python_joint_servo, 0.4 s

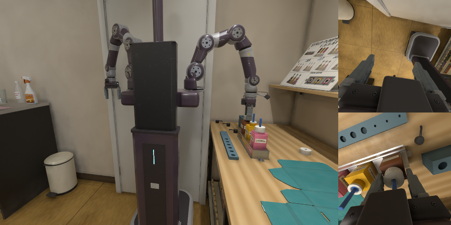R joints 84 20 42 100 0 19 -167, 93 -515 142, 0 0 -100, 99 -13 0, 55. L joints 61 -1 41 111 0 29 -61, 198 442 231, 0 0 -100, 0 -100 0, 94. Torso joints 772. Base. Camera -907 -223 394, 95 19 -23, 19 -98 -1
right.servo_j([1.471, 0.344, 0.724, 1.750, 0.004, 0.325, -2.915])
right.gripper.move(0.055)
left.servo_j([1.073, -0.012, 0.708, 1.935, -0.002, 0.511, -1.072])
left.gripper.move(0.094)
torso.move(0.772)
base.move(0.000, 0.000, 0.000)

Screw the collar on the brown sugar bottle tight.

right.servo_j([1.471, 0.346, 0.724, 1.749, 0.003, 0.326, -2.911])
right.gripper.move(0.035)
